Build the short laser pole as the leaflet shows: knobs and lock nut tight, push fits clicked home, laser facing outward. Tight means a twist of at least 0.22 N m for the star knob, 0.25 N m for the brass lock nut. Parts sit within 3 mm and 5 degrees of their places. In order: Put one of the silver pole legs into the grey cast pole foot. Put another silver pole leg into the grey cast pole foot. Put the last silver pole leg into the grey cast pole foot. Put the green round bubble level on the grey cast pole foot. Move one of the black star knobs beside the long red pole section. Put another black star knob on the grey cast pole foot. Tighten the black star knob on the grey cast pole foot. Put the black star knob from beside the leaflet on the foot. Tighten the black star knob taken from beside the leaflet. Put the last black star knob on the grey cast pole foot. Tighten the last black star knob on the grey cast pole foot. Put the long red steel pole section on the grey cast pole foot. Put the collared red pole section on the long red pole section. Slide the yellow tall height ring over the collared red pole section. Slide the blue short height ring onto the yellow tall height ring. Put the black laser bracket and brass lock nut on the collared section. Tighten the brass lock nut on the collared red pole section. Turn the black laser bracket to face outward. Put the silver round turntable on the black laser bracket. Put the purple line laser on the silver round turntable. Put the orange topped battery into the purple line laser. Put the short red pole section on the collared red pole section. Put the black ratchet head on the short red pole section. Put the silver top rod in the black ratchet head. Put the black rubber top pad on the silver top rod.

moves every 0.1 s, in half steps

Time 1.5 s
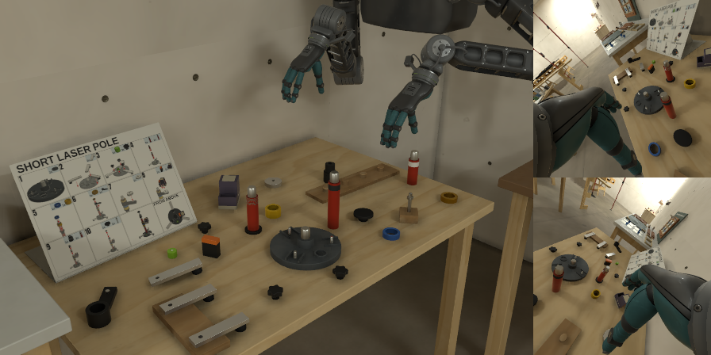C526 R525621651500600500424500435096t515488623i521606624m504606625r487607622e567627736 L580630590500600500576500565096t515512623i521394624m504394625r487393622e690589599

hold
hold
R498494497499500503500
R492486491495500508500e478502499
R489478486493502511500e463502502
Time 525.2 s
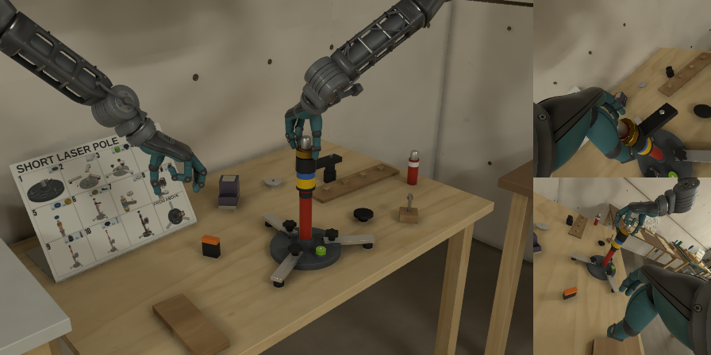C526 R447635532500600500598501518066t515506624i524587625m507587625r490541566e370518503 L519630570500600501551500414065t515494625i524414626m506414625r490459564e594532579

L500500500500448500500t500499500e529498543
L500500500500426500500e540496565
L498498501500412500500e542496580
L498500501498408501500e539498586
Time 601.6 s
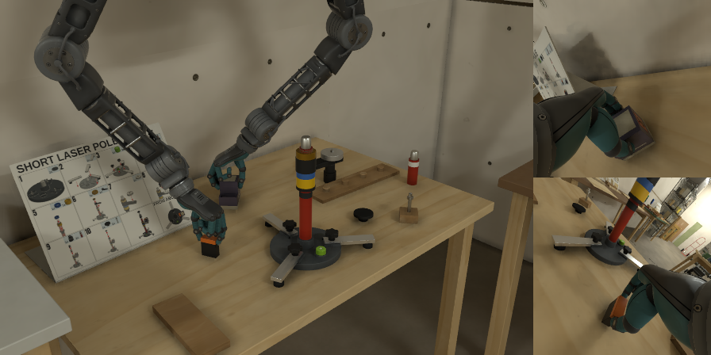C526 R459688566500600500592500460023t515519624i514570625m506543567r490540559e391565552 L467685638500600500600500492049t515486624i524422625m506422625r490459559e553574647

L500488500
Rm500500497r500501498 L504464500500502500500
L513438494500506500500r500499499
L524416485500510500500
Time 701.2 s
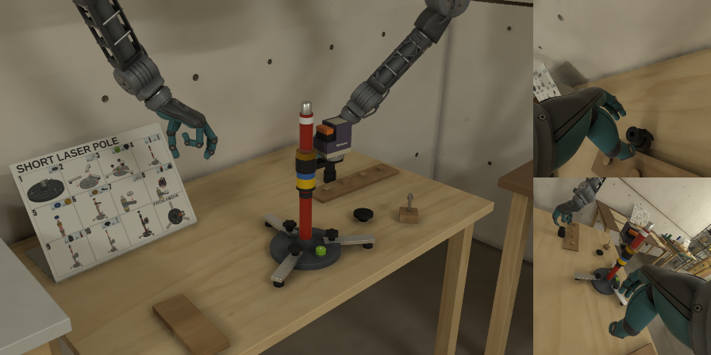C526 R452627562500600500600500501057t515511624i524582625m507583625r490540566e413498524 L545677672500600500598500479056t515488624i524418626m507418625r490459566e624559670

L499524503500502500500t500498500i500501500m500501500r500500501
L500532504t500491499i500505500m500505499r500500499
L498534501t499500500i500502500m500503500r500500501e480520475
L497532502t500493500i500503500m500503500r500500499e479520482
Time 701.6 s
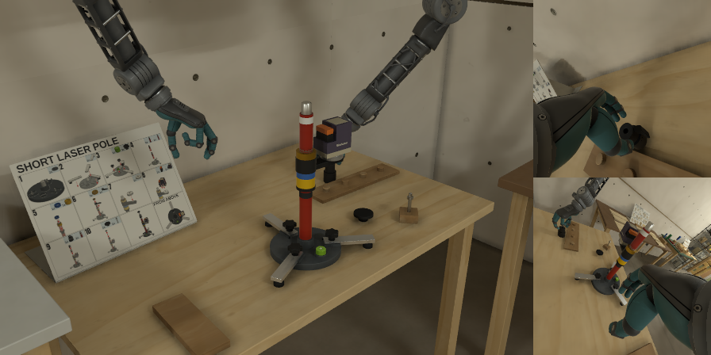C526 R452627562500600500600500501057t515511624i524582625m507583625r490540566e413498524 L545683672500600499598500478043t515481624i524423625m506422625r490459565e621563665

L498526504t500503501i500500501m500500501r500500501e483516484
L502518499i500500501e488510489
L502508499t500504500i500499500e494504494
Li500500499e499502498
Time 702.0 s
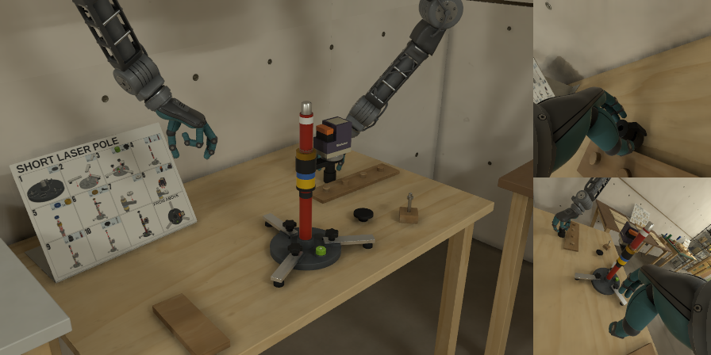C526 R452627562500600500600500501057t515511624i524582625m507583625r490540566e413498524 L545687673500600500598500478046t515483625i524423626m506422626r490459566e618565663

hold
hold
hold
L502502499t500495500i500504500m500505500
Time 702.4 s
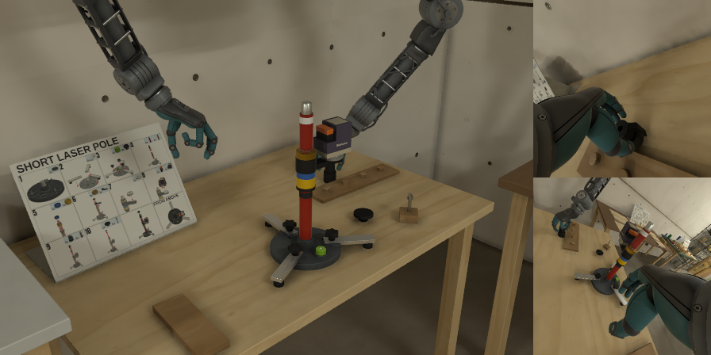C526 R452627562500600500600500501057t515511624i524582625m507583625r490540566e413498524 L545687673500600500598500478046t515483624i524423625m506423626r490459566e618565663

L505502497e500500500
Lt500495500i500504500m500506500
Lt500496500i500504500m500506500
Lt500496500i500504500m500506500
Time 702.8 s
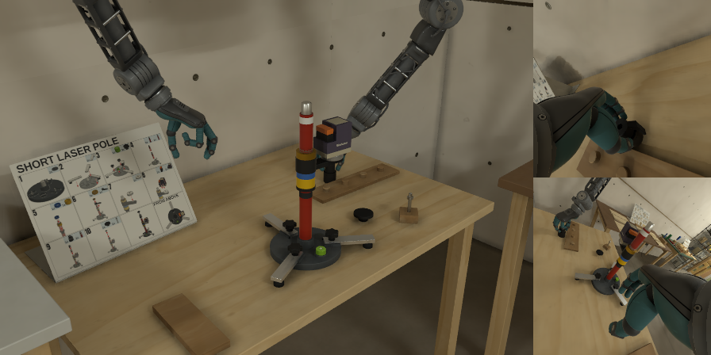C526 R452627562500600500600500501057t515511624i524582625m507583625r490540566e413498524 L546688672500600500598500478033t515477624i524429625m506431626r490459566e618565663

L500500500t500496500i500504500m500506500
Lt500496500i500504500m500506500
Lt500496500i500504500m500501499
Lt500501500i500504500m500500499
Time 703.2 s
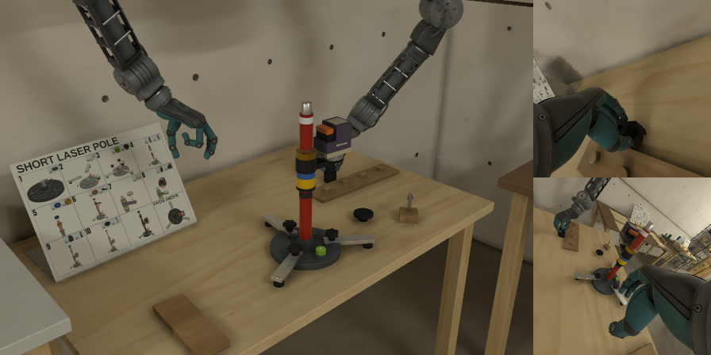C526 R452627562500600500600500501057t515511624i524582625m507583625r490540566e413498524 L546688672500600500598500478026t515475625i524433625m506434626r490459566e618565663

Li500504500
Lt500495499i500501500m500503499
Lt501485497i499503499m500506498r500500498
Lt501482496i499504499m500507498r500500497
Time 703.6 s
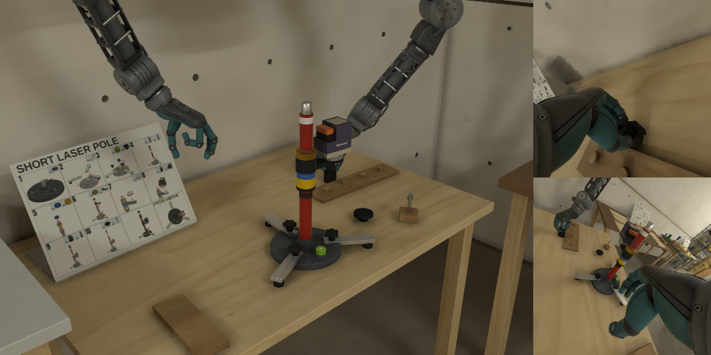C526 R452627562500600500600500501057t515511624i524582625m507583625r490540566e413498524 L546688673500600500598500478024t515473624i524434625m506434625r490459565e618565663

L500498500i499505498r500500497
L500494500i499507498m500508497r500500497e502496518
L498490501m500509497r500500497e502492527
L499486503t501485496r500500497e505490527
